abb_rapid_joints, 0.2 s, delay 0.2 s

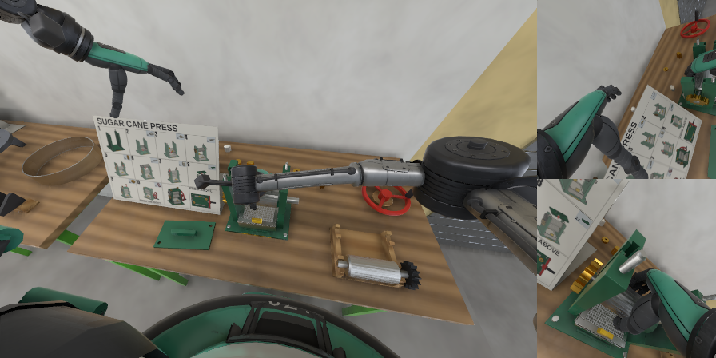R joints 80 7 -102 103 38 -86 100, 394 108 113, 0 -3 -100, 100 5 0, 54, tips 15 12 125, 21 81 125, 4 81 126, -13 81 122, -28 79 109. L joints 77 84 -58 101 104 -72 -19, 462 374 349, 0 -1 -100, -81 59 0, 96, tips 15 32 111, 21 -125 111, 4 -126 112, -13 -126 109, -29 -120 89. Torso joints 341. Base. Head 10 48. Camera 95 14 573, 63 12 -77, 17 -98 -1
T_ROB_R: MoveAbsJ [80.0,7.0,-102.2,102.6,37.9,-86.3,99.8], vmax, fine, tool0;
T_ROB_R: g_MoveTo 54.4;
T_ROB_R: Set_thumb [15.0,11.6,124.6];
T_ROB_R: Set_index [21.2,81.0,125.5];
T_ROB_R: Set_middle [4.2,81.0,125.8];
T_ROB_R: Set_ring [-12.9,81.1,121.6];
T_ROB_R: Set_little [-28.0,78.6,109.0];
T_ROB_L: MoveAbsJ [77.3,84.3,-57.6,101.0,104.2,-72.2,-19.3], vmax, fine, tool0;
T_ROB_L: g_MoveTo 96.0;
T_ROB_L: Set_thumb [14.9,32.0,110.8];
T_ROB_L: Set_index [21.5,-124.8,111.0];
T_ROB_L: Set_middle [4.0,-125.7,112.2];
T_ROB_L: Set_ring [-12.5,-125.8,109.3];
T_ROB_L: Set_little [-29.3,-120.2,89.2];
Set_torso [340.8];
Set_base [0.0,0.0,0.0];
Set_head [10.0,48.1];

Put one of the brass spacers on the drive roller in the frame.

T_ROB_R: MoveAbsJ [79.9,7.1,-102.2,102.6,37.9,-86.4,99.8], vmax, fine, tool0;
T_ROB_R: g_MoveTo 75.8;
T_ROB_R: Set_thumb [15.0,1.6,124.6];
T_ROB_R: Set_index [21.3,92.1,125.6];
T_ROB_R: Set_middle [4.2,92.2,125.8];
T_ROB_R: Set_ring [-12.9,92.1,121.6];
T_ROB_R: Set_little [-27.3,91.0,109.1];
T_ROB_L: Set_thumb [15.0,32.1,110.7];
T_ROB_L: Set_middle [4.1,-126.2,112.3];
T_ROB_L: Set_ring [-12.5,-125.3,109.9];
T_ROB_L: Set_little [-29.7,-121.0,87.5];
Set_base [0.1,-0.1,0.0];
